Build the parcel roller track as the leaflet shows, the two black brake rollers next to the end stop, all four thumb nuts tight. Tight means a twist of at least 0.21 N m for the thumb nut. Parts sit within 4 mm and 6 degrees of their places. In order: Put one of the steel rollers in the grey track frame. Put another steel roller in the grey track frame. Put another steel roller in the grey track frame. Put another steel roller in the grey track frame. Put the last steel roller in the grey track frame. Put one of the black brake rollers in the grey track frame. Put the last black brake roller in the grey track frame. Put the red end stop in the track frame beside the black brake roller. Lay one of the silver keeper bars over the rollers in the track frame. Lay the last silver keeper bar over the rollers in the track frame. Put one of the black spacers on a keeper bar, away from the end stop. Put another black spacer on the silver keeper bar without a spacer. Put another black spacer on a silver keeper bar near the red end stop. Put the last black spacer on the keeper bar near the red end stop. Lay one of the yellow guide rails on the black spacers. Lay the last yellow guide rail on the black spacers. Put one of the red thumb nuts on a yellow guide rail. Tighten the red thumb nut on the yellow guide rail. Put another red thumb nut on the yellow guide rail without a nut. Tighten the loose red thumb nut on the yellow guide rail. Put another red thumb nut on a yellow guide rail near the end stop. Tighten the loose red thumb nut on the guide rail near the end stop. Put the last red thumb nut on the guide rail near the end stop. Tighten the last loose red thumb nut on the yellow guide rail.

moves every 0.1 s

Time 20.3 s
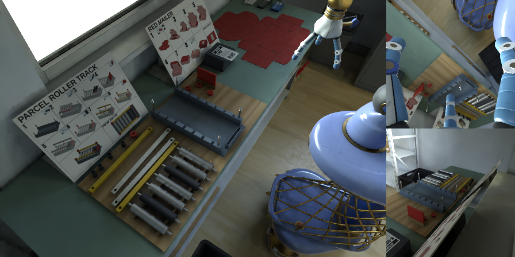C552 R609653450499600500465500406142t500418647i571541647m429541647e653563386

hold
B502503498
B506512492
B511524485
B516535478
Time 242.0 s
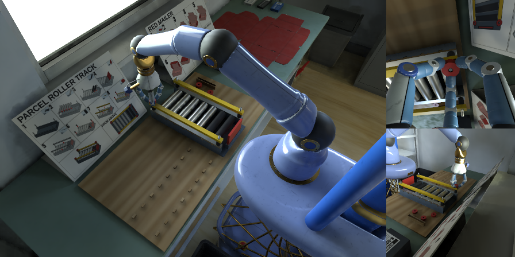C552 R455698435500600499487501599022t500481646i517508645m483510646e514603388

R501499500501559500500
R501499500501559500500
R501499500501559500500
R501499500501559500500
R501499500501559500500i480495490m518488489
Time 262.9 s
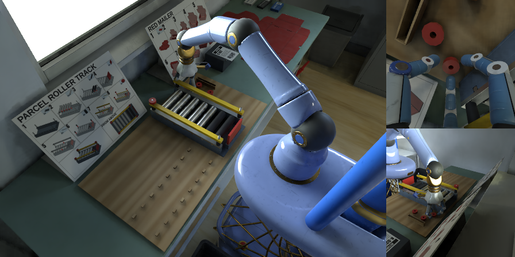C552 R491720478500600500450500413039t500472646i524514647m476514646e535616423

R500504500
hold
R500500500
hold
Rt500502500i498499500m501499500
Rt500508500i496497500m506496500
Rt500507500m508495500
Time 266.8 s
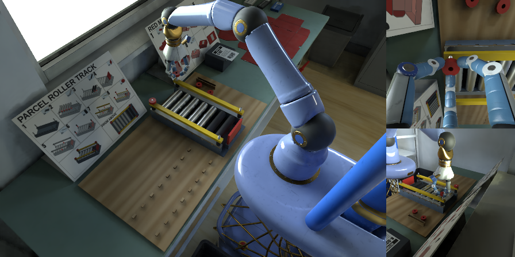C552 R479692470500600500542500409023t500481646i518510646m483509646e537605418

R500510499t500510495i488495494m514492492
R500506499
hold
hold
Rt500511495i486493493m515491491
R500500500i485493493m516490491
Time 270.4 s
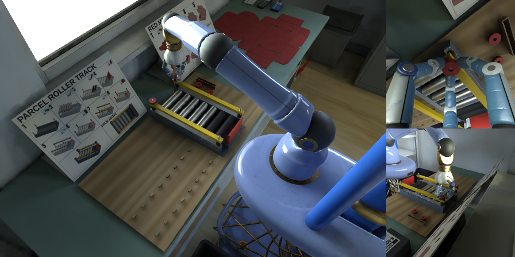C552 R479697470500600500596500472022t500481645i517510645m483509646e514613399

R500500500501559500500
R500500500500555500500t499516492i479492489m522486486
R500500500500534500500
R500500500500513500500
Rt499513494i482494492m519488489
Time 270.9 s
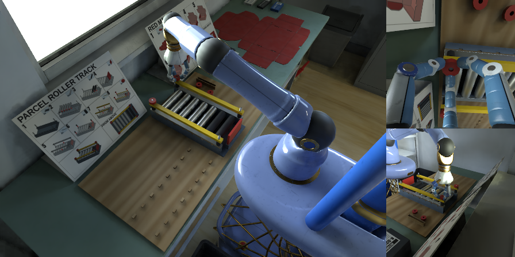C552 R479697470500600500552500414022t500482645i517510645m483509646e512616398

Rt499510495i487496494m516490491
Rt499507497i490497496m512492494
R500500500500499500500t500503499i496499499m504497498
R501500500500497500500t500499500i500500499m499500500
R501500500500492500500i501500500m499500500
R500500500500487500500t500499500i501501500m499501500
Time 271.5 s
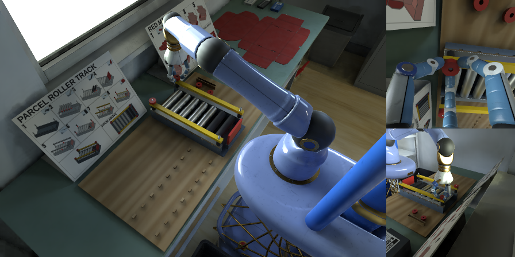C552 R479697470500600500556500417026t500479646i518511646m481510646e512615398

R500500500500476500500t500498500i502501500m499501500
R500500499500464500500t500497500i503502500m498502500
R500499499500453500500i502501500
R500499500500446500500
R500499500499442500500t500498500i501501500m499502500e505496504
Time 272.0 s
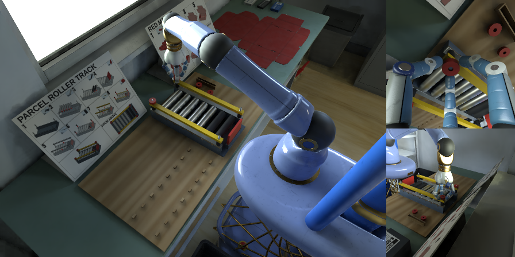C552 R479697470500600500596500473032t500476646i521512646m478511646e514613399

R500499500499441500500t500498500i502501500m499502500
R499500500499442500500t500498500
R500500500499442500500t500498501i502501501
R500500500500441500500
R501499499500442500500m499500500
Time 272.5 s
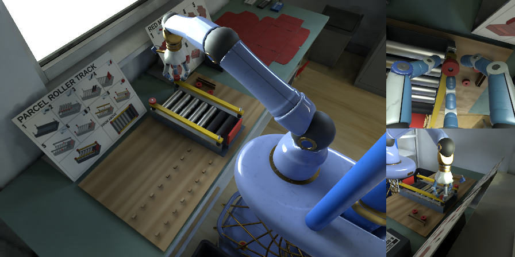C552 R479697470500600500570500572037t500473647i523514647m478513646e518610402

R501499499499442500500
R500499500499442500500
R500500500499442500500
R500500500499442500500
R501500500499441500500
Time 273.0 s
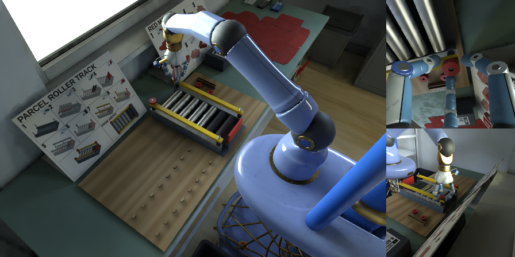C552 R479697470500600500471500596038t500473647i524514647m477513646e523607406

R500500500499441500500
R500500500499442500500
R501500500499442500500e506499506
R501499500499442500500
R500499500500442500500
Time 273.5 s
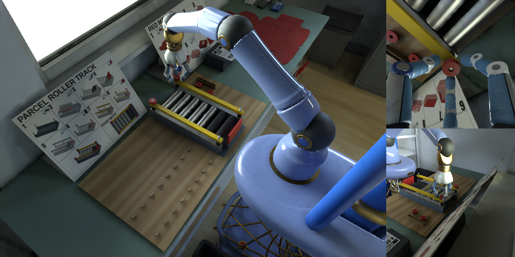C552 R479697469500600500402500520038t500473647i524514647m477513646e527606410

R500500501500442500500
R500500500499442500500
R500500500499442499500
R500500500500442500500
R500500500499441500500
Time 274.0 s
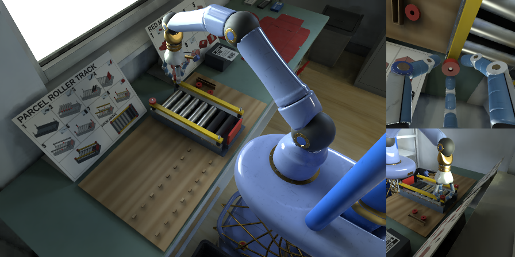C552 R479697470500600500435500424038t500473647i524514647m477513646e532606414

R500499500499441500500
R500499501499442500500
R500500500500446500500
R500500500500466500500
R500500499500487500500
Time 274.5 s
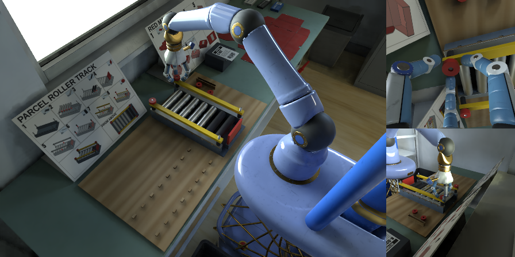C552 R479697470500600500522500403038t500473647i524514647m477513646e536607418

hold
hold
R500500501500502500500t500503500i497498500m502499500
R500500501500503500500t500506500i495497500m504498500
R500500500500507500500
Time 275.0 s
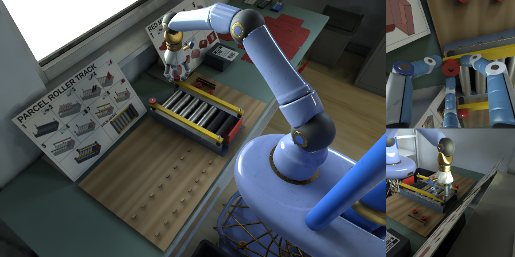C552 R479697470500600500522500403034t500476647i521513647m478513646e536607418

R500500500500513500500t500506500i495497500m504498500
R500500500500524500500m504498500
R500500500500536500500t500501500i499499500m501500500
R500500499501548500500t500507496i491495495m508495496
R500500499501555500500t500513494i483492491m514491492
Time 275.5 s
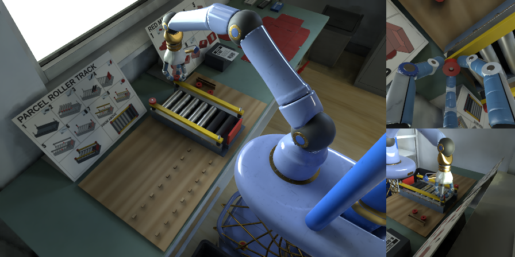C552 R479697470500600500470500405025t500480647i518509647m482511646e534606416

R500500499501559500500
R500499499501560500500t500512494m513491493
R500499500501560500500t500513494i484493492m514491493
R500499500501559501500
R499499500501559501500i483493492e489500490
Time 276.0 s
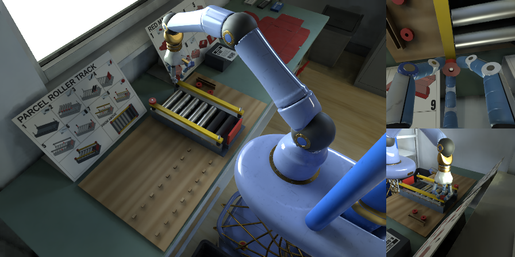C552 R479697470500600500402500482023t500481646i517509646m483510646e529606412

R499499500500559500500
R499499500500560500500
R499499500501560500500
R499499500501559500500
R500499501501559500500t500512494i484494492m513492493
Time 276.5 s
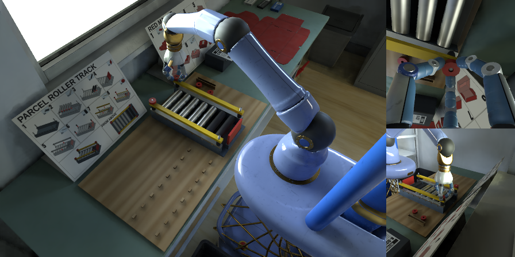C552 R479697469500600500438500579023t500481646i517509646m482510646e524607407

R500499501501560500500
R500499501501560500500
R500499501501559500500
R500499501501559500500
R500499501501560500500
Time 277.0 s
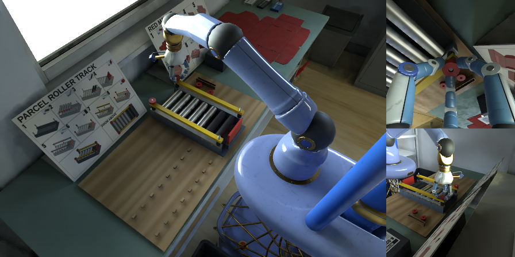C552 R479697470500600500541500591023t500481646i517509646m482510646e520609404

R501499501501560500500t500513494m515491492
R501499501501559500500i484493492
R501499501501559500500e490508492
R501499500500560499500
R501499500500560499500
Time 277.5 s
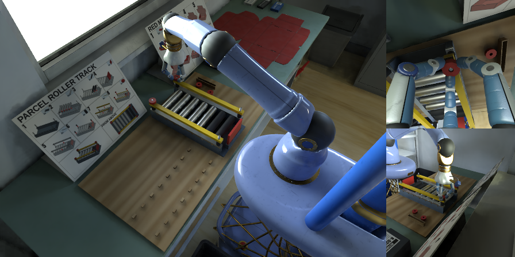C552 R479697470500600500600500505023t500481646i517509646m482510646e515613400

R501499500501559500500
R501499500501555500500
R501499500501536500500
hold
R500499499500502500500
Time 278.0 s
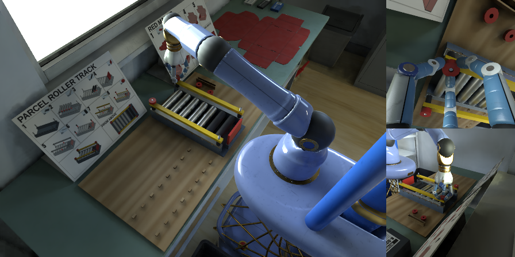C552 R479697470500600500577500436023t500481646i517509646m482510646e513615398

hold
Rt500509496i488495494m512494494
R500499500500499500500t500503499i496498499m504498499
R501499500500497500500t500499500i501500500m499500500
R501499500500493500500t500499500i501500500m499500500
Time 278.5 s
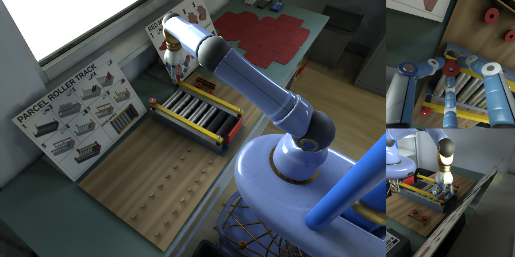C552 R479697470500600500578500437025t500480646i518510647m481510646e513615398

R500499500500487500500t500498500i501501500m499501500
R500500500500475500500t500498500i502501500m499502500
R500500500499464500500t500495500i504503500m496503500
R500500500499453500500i504503500m496504500
R500500500500445500500i503502500m498502500
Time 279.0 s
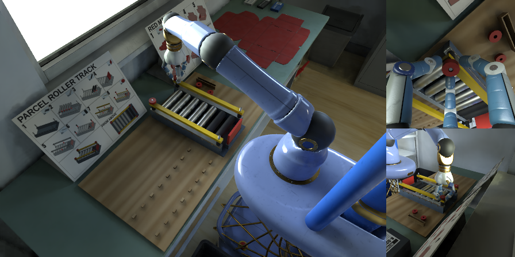C552 R479697470500600500599500485035t500475647i521512647m477513646e515613400

R500499499500441500500i502501500e505494503
R500499499499440500500t500499500
R500500500499440500500
R501500500499441500500
R501499499499441500500
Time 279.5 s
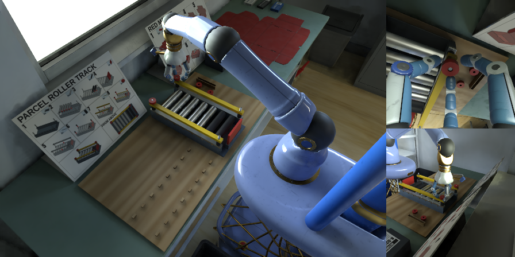C552 R479697470500600500559500580038t500473647i523513647m477514647e519610403

R500499500499441500500
R500499500499440500500
R501500500499440500500
R500500500499441500500
R500500500499441500500
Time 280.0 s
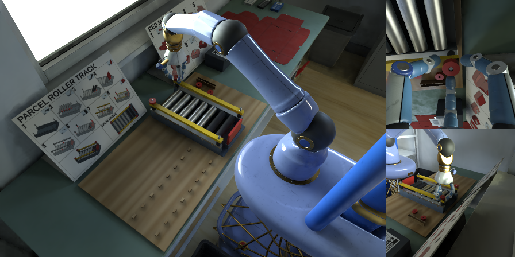C552 R479697470500600500456500590038t500473647i523513647m477514647e523607407

R500500500499441500500
R501500500499440500500e507497505
R501499500499440500500
R500500500499441500500
R500500500499441500500
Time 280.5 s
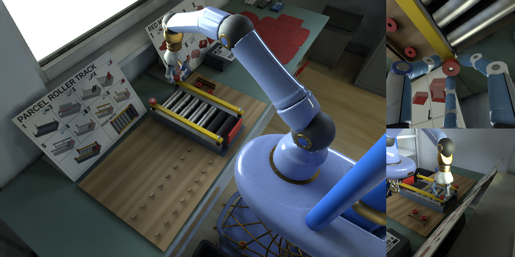C552 R479697470500600500400500503038t500473647i523513647m477514647e528606411

R500500500499440500500
R500499500499441500500
R500499501499441500500
R500500500500441500500
R500500500499440500500
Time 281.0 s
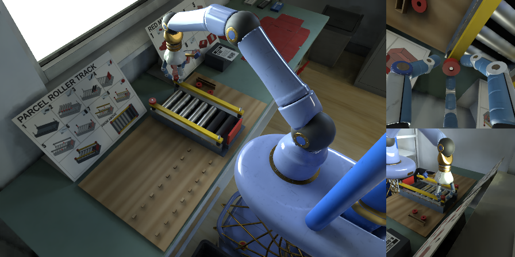C552 R479697470500600500451500413038t500473647i523513647m477514647e533606415

R500500500499440500500
R500500501499445500500
R500500500500465500500
R500499500500487500500
hold
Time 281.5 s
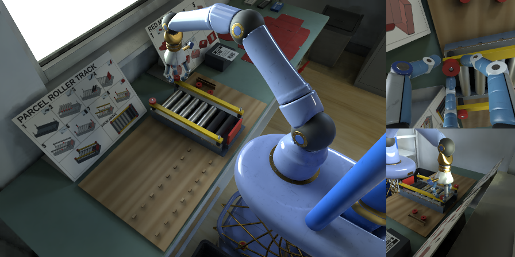C552 R479697470500600500525500403038t500473647i523513647m477514647e536607418

R500500500
Rt500503500i497498500m502499500
R500500499500501500500t500505500i496497500m504497500
R500500499500503500500t500505500i496497500
R500500500500507500500t500505500i495497500m504497500
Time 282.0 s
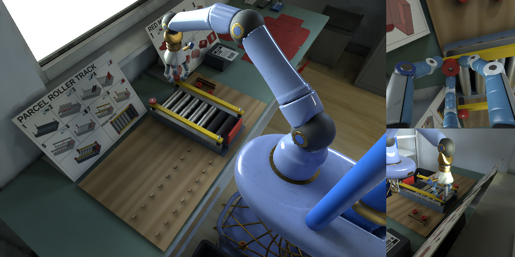C552 R479697470500600500521500402029t500478647i520511647m480511647e536607418

R500500500500513501500t500504500i496498500m504498500
R500500500500524501500t500504499i494497498m506497498
R500499500501536500500t500511495i485492492m514492493
R500500499501548500500t500517491i478489486m521488487
R500499499501555500500t500514493i481491489m517490490
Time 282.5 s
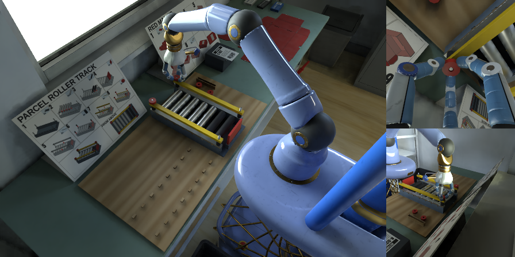C552 R479697470500600500460500408023t500481646i517509646m483509646e534606416

R500499499500558500500t500512494i483492491m515491492
R500499499500560500500m515492492
R500499499501560500500e488500489
R500499499501559500500t500513494i483491491m516492492
R500499499501559500500
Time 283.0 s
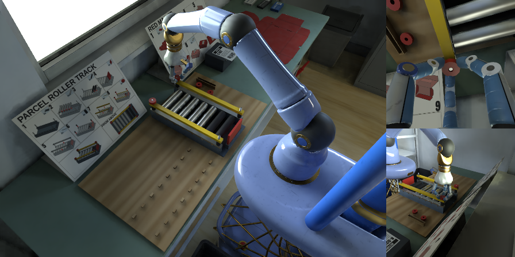C552 R479697470500600500400500492023t500481646i517509646m483509646e529606411

R500499499500560500500
R500499499501560500500
R500499500501559500500
R500499500501559500500
R499499500501560500500
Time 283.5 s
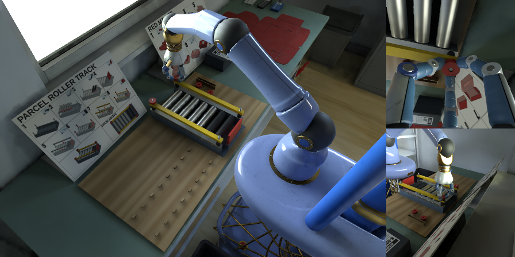C552 R479697470500600500447500585023t500481646i517509646m483509646e524607407

R499499500501560500500
R499499500501559500500
R500499500501559500500
R500499500501560500500
R500499500501560500500
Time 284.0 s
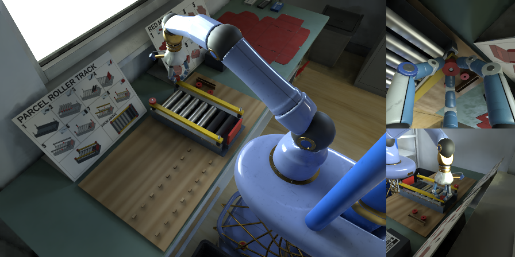C552 R479698469500600500551500586023t500481646i517509646m483509646e519609404

R500499500501559500500
R500499501501559500500e490507492
R500499501501560500500
R500499501501560500500
R500499500501559500500t500512494i484490491m516493491
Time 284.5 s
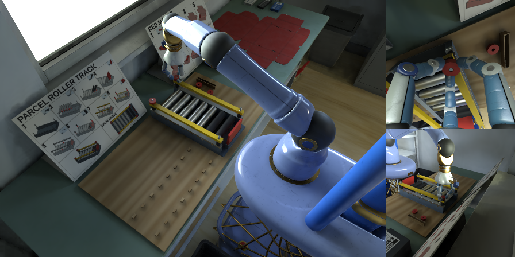C552 R479698470500600500600500495023t500481646i517510646m482509646e515613400

R501499500501559500500
R501499500501556500500
R501499500500536500500
Rt500513494i482490490m516492491
Rt500511495i484492492m514494493
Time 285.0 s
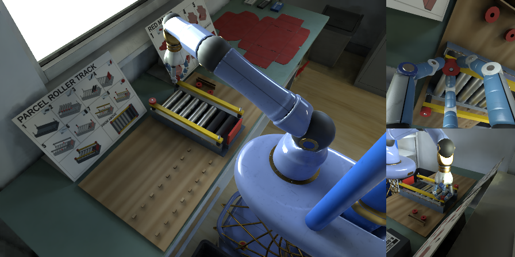C552 R479698470500600500577500436023t500481646i518509646m483509646e513615398

Rt500509496i487493494m511495495
Rt500507497i490495495m509496496
R500499500500499500500t500502499i496498499m503499499
R500499500500497500500t500499500i501500500m500500499
R501499500500493500500t500499500i501500500m499500500
R500499500500487500500t500498500i501500500m499501500
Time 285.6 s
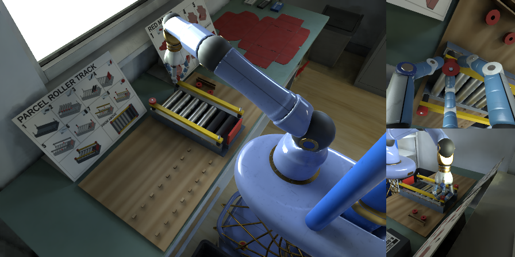C552 R479697470500600500582500442027t500479646i519510647m481510646e513614398

R500499500500476500500t500498500i502501500m499502500
R500500500500464500500t500496500i504502500m497503500
R500500500500453500500t500497500i504502499m497503499
R500500500499445500500m498501500e504497504
R500499500499441500500t500499500i501501500m499501500
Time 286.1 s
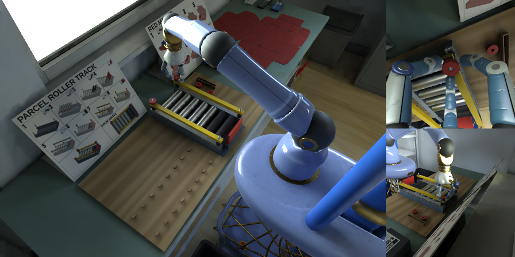C552 R479697470500600500599500517035t500475646i523512646m478513646e515612400

R500500500499440500500t500499500
R501500500500440500500t500498500
R500500499500441500500i500501500
R500499499499441500500m499500500
R500500500499440500500
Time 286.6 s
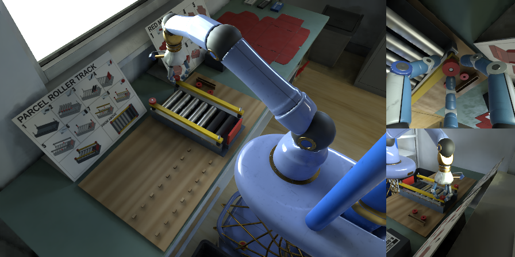C552 R479697470500600500530500595037t500473646i523513646m477513646e519609403

R501499500499440500500
R501499500499441500500
R500500500499441500500
R500500500499441500500
R501499500499440500500
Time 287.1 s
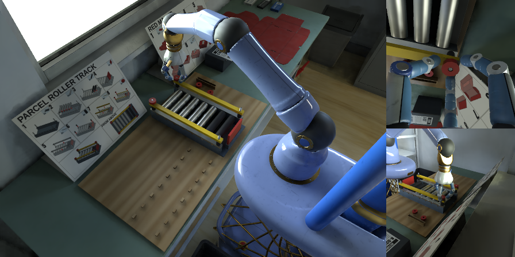C552 R479697469500600500429500571038t500473646i523514646m477513646e524607407

R501499500499440500500
R500500500499441500500
R500500500500441500500
R500500500500441500500e506499505
R500500500499441500500
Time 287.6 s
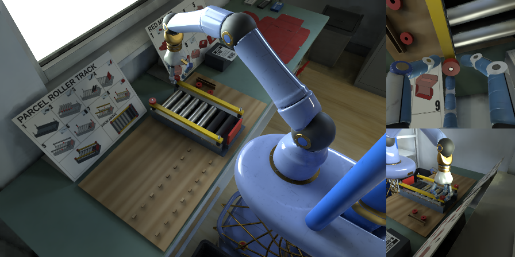C552 R479697470500600500405500470038t500473646i523514646m477513646e529606411

R500500500499440499500
R500500501499440500500
R500500500499441500500
R500500500499441500500
R500499500500441500500
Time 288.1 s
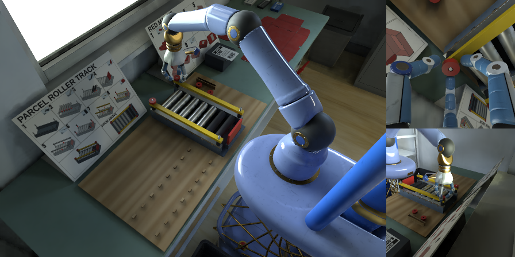C552 R479697470500600500483500402038t500473646i523514646m477513646e533607416

R500499500500444500500
R500500500500464500500
hold
hold
hold
R500499500500501500500t500502500i498499500m501500500
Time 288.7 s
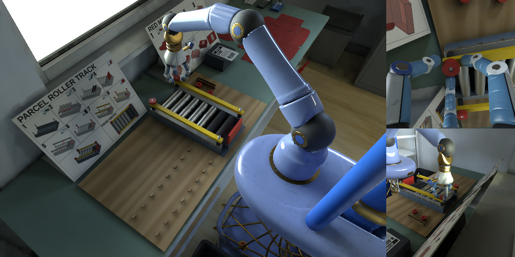C552 R479697470500600500525500403038t500473646i523514646m477513646e536607418

R500499500500503500500t500504500i496498500m503499500
R500499499500507500500
R500500499500513500500t500504500i496498500m503498500
R500500500500525500500t500504500i496498500m503498500
R500500500500536500500t500504500i496498500
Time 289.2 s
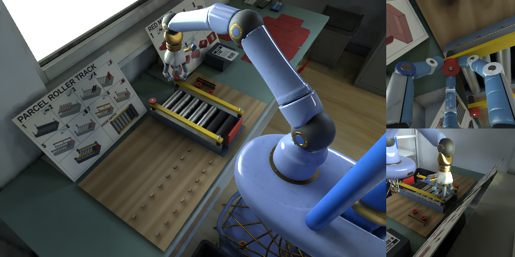C552 R479697470500600500497500400027t500479646i519511647m481511646e535607417

R500500500500547500500t500499500i497498500m503498500
R500500499501555500500t500501500i498499499m501500500
R500500499501559500500t500508496i488494494m510494495
R500500500501560500500t500517493i478490488m519489489
R500500500501560500500t500519491i475488485m523486486
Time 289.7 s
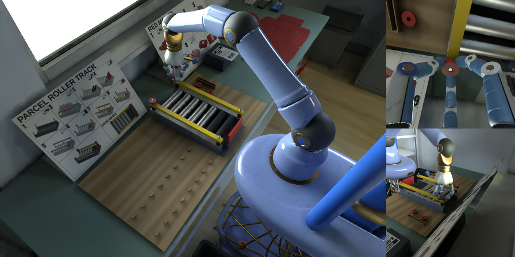C552 R479697469500600500413500451022t500481646i517507646m483511645e531606413

R500499500501559500500t500517492i476489486m522487487
R500499500501559500500t500515492i478490487m520487488
R500499500501559500500t500514493i479491488m519487489e488502490
R500499501501560500500i479492488m518488489
R500499501501560500500i480492489
